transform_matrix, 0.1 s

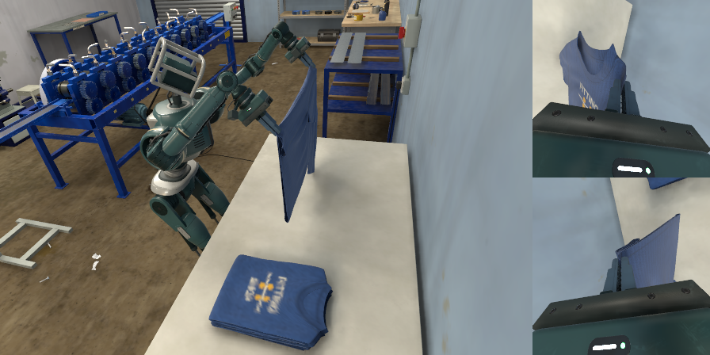R 556 -311 1311, 68 0 -73, -73 0 -68, 4. L 561 313 1308, 67 0 -74, 74 0 67, 4. Base. Camera 823 -1233 1817, -26 77 -58, 96 27 -7
right matrix: -0.003 -0.732 0.681 0.556 -1.000 0.005 0.001 -0.311 -0.004 -0.681 -0.732 1.311; gripper: 0.004
left matrix: -0.003 0.738 0.675 0.561 1.000 0.001 0.004 0.313 0.003 0.675 -0.738 1.308; gripper: 0.004
base: 0.000 0.000 0.000

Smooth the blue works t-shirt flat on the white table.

right matrix: -0.003 -0.750 0.661 0.536 -1.000 0.005 0.001 -0.311 -0.004 -0.661 -0.750 1.302; gripper: 0.001
left matrix: -0.003 0.756 0.654 0.542 1.000 0.001 0.004 0.314 0.002 0.654 -0.756 1.299; gripper: 0.000
